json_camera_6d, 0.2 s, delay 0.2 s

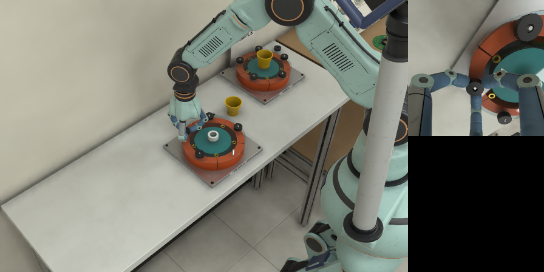R -53 -9 1449, 0 69 72, 76 47 -45, 21, tips 0 -20 132, 15 9 131, -16 10 132. Base. Camera 1932, 1 -69 -72
{"arm": {"position": [-0.053, -0.009, 1.449], "rotation": [0.647, -0.547, 0.531, 0.763, 0.468, -0.447], "gripper": 0.021, "thumb": [0.000, -0.020, 0.132], "index": [0.015, 0.009, 0.131], "middle": [-0.016, 0.010, 0.132]}, "base": [0.000, 0.000, 0.000]}

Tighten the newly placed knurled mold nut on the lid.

{"arm": {"position": [-0.053, -0.009, 1.448], "rotation": [0.869, -0.353, 0.346, 0.494, 0.626, -0.603], "gripper": 0.006, "thumb": [0.000, -0.017, 0.131], "index": [0.013, 0.007, 0.130], "middle": [-0.013, 0.007, 0.130]}, "base": [0.000, 0.000, 0.000]}
